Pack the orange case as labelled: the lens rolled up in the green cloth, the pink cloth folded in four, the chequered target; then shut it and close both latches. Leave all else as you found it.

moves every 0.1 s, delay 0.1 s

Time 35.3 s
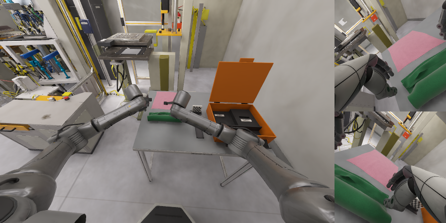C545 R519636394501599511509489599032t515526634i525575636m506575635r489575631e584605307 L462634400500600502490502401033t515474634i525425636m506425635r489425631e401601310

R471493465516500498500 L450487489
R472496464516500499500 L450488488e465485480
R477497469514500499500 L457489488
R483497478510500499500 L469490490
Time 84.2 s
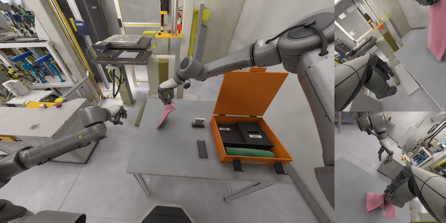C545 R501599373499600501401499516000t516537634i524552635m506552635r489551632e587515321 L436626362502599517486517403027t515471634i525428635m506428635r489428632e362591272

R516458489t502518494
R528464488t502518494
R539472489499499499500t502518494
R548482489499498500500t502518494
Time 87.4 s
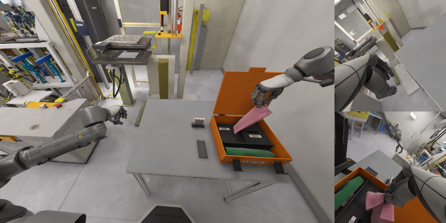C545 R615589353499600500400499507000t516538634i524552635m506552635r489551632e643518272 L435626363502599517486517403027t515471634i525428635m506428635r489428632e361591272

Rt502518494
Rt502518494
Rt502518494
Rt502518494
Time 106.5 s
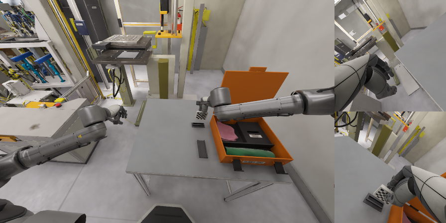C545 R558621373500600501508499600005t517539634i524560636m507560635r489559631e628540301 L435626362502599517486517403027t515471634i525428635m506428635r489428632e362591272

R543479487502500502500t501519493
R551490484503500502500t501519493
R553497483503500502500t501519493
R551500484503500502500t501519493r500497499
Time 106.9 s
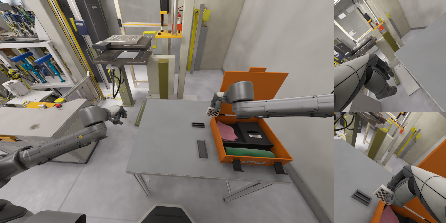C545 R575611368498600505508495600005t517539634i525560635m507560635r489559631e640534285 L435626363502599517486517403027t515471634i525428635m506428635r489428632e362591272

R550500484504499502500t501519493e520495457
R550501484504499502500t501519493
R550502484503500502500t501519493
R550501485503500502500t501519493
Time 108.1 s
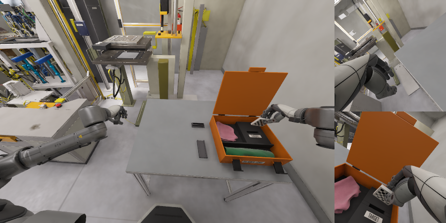C545 R638615350489597520508480598005t517538634i525559635m507560635r489559631e655530238 L435626363502599517486517403027t515471634i525428635m506428635r489428632e361591273

R502527498t500519493
R500522498t500519493
R499511498t500519493
Rt500519493
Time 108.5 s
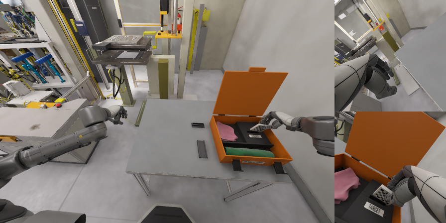C545 R641627349488597520508481598005t517538634i525559635m507560635r489559631e656539238 L435626363502599517486517403027t515471634i525428635m506428635r489428632e361591273

Rt500519493
Rt500519493
Rt500519493
Rt500519493
Rt500519493
R498498498t500519493
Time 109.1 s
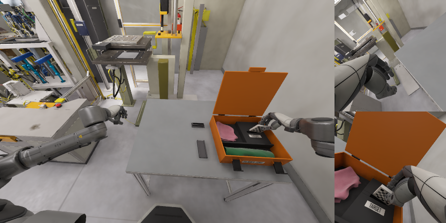C545 R641628349488597520508481598005t517538634i525559635m507560635r489559631e656540239 L435626363502599517486517403027t515471634i525428635m506428635r489428632e361591273

Rt499519493
R499499499t499519493
R499499499t499519493
Rt499519493
R498499499502499500500t499519493
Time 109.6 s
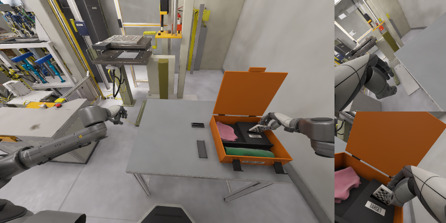C545 R641628349488597520508480598005t517538634i525559635m507560635r489559631e656540239 L435626363502599517486517403027t515471634i525428635m506428635r489428632e361591273

R496498497506498500500t499518493
R496499495508497500500t499518493
R497500494508497500500t499519493
R498499494508497500500t499519493
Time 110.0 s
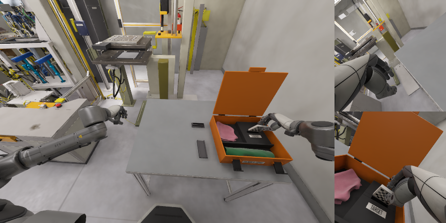C545 R639627348488595528505472596005t517538634i525559635m507560635r489559631e657547234 L435626363502599517486517403027t515471634i525428635m506428635r489428632e361591273

R498501493511498500500t499519493
R499503491514499500500t499519493
R502504491511500500500t499518493
R501504495t499518493r500497499
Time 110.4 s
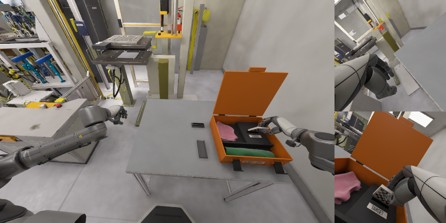C545 R639628346488589543502457590005t517538634i525559635m507559635r489559631e656566221 L435626363502599517486517403027t515471634i525428635m506428635r489428632e361591273

R498504500502500500500t499519493
R498503501t499519494i498489496
R499502499t498519494
R499501498t498519494
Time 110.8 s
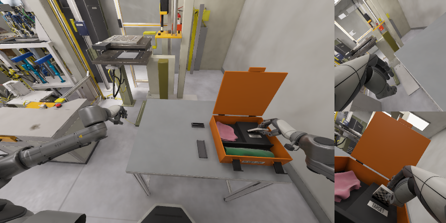C545 R639630346488588546502454589005t517538634i524559636m506559635r489558631e654574217 L435626363502599517486517403027t515471634i525428635m506428635r489428632e362591273

R500501498499500500500t498519493
R500500499498500500500t498519493
R498498504494500501500t498519493
R497497509488499501500t498518493
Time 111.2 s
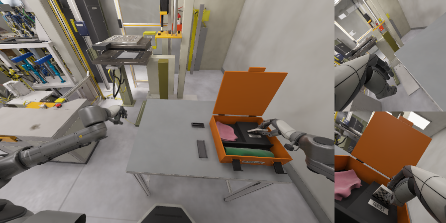C545 R639632346487589543502457590005t517538634i524560636m506559635r489558631e654573218 L435626363502599517486517403027t515471634i525428635m506428635r489428632e361591273

R499497509487499500500t498518493
R502496506489501500500t498518493
R501496504490501500500t498518493
R502495503491500500500t498518493
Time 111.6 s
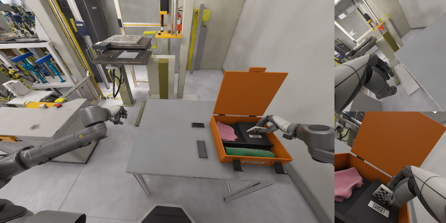C545 R639631349486595527503473596005t517538634i524560636m506559635r489558631e657554232 L435626363502599517486517403027t515471634i525428635m506428635r489428632e362591273

R502497503491500500500t498518493
R502499503491500500500t498518494
R502498504491500500500t497518494e494478527
R501498503493500500500t497518494e494485524
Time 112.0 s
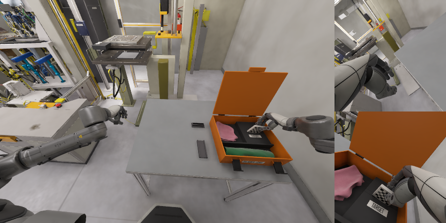C545 R640631351485598514503486599005t517538634i524560636m506559635r489558631e656540244 L435626363502599517486517403027t515471634i525428635m506428635r489428632e361591273

R501501500495500498500t497518493
R499501501497500497500t497518493m500496498
R499502501497500497500t497518493r500497499
R498503501498500497500t497518494
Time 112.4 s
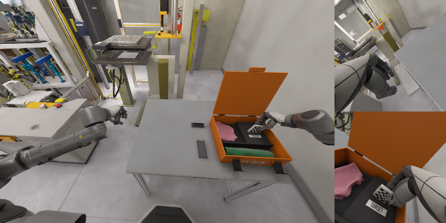C545 R640632352487599507503493600005t517538634i524560636m507559635r489558631e654534251 L435626363502599517486517403027t515471634i525428635m506428635r489428632e361591273

R497503500499500496500t497518494
R498502499t497518494
R499500499t497518493
Rt497518493
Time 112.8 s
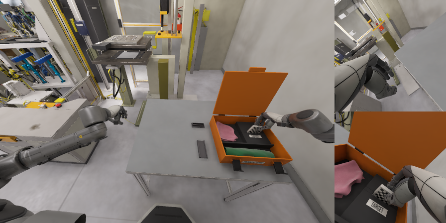C545 R640633352491599505503495600005t517538634i524560636m507559635r489558631e653532255 L435626363502599517486517403027t515471634i525428635m506428635r489428632e362591272

Rt497518493
R499499499500500499500t497518494
R496502500499500497500t497518494r500496498
R492507502497500495500t496518494
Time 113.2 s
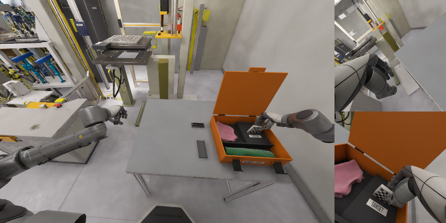C545 R639634352492600505503495600005t517538634i524559636m507559635r489558631e652532256 L435626363502599517486517403027t515471634i525428635m506428635r489428632e361591273

R492509502497500495500t496518494m499496499r500497499
R496508502498501496500t496518494r500498499
R498506500t496519494m500497499
R499504499t496518494i499490496
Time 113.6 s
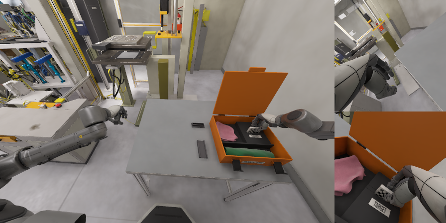C545 R638638353498600502503498600005t516538634i524559636m506559635r488558631e649527264 L435626363502599517486517403027t515471634i525428635m506428635r489428632e361591272

R499503498t498509497i500495498m500499499r500498499
Rt500500499i499500500m499500500r500499500
Rt500499500i499501500r500501500
Rm500501500
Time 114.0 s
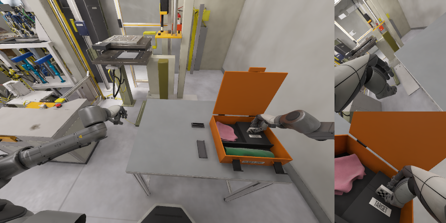C545 R638639353498600502503499600007t516536634i524560636m506559635r488558631e649528265 L435626363502599517486517403027t515471634i525428635m506428635r489428632e361591273

Rt500500499i500501500m500502500r500502500
Rt500499500i500502500m500502500r500502500
Rt499496500i500506500m500506500r500506500
Rt499493500i500510500m500509500r500510500
Rt499491500i501512500m501512500r500510500
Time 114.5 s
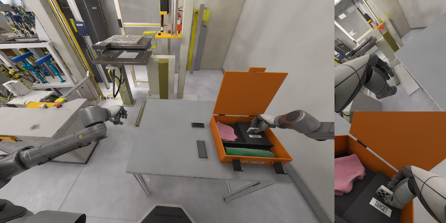C545 R638639353498600502503499600013t516534634i524563636m506563635r488562631e649528265 L435626363502599517486517403027t515471634i525428635m506428635r489428632e361591273

Rt499493500i501510500m501510500r500511500
Rt499497500
Ri500502500
hold
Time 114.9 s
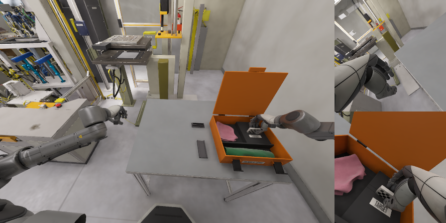C545 R638639353498600502503498600034t514525634i525576636m507576635r488576631e649528265 L435626363502599517486517403027t515471634i525428635m506428635r489428632e361591272

hold
R499493499
R499483499
R499482499
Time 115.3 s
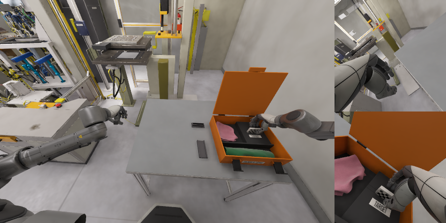C545 R638637353498600502503498600035t514525634i525576636m507576635r488577631e649527265 L435626363502599517486517403027t515471634i525428635m506428635r489428632e361591272

hold
hold
R500499500
Re502504497
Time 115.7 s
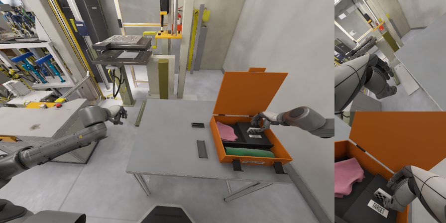C545 R638634353498600502503498600035t514525634i525576636m507576635r488577631e648524264 L435626363502599517486517403027t515471634i525428635m506428635r489428632e362591273

hold
Re503506496
hold
Re503506495
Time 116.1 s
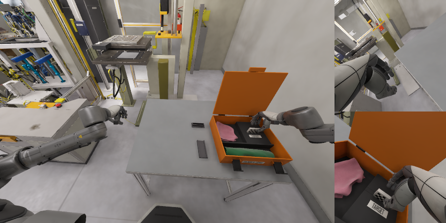C545 R638634353498600501503499600035t514525634i525576636m507576635r488577631e649525262 L435626363502599517486517403027t515471634i525428635m506428635r489428632e361591273

Re504509494
Re504509494
Re504510494
Re504512494
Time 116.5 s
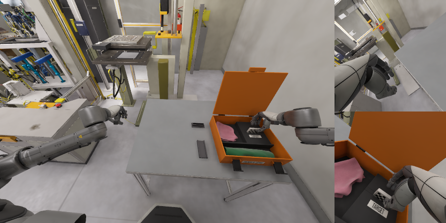C545 R638634353498600501503499600035t514525634i525576636m507576635r488577631e651528259 L435626363502599517486517403027t515471634i525428635m506428635r489428632e361591273

Re504510493
Re504511493
Re504513493
Re504514493
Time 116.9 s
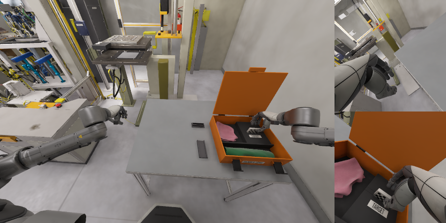C545 R638634353498600501503499600035t514525634i525576636m507576635r488577631e653532255 L435626363502599517486517403027t515471634i525428635m506428635r489428632e361591273

Re503513495
Re503515495
Re503515494
Re503517494
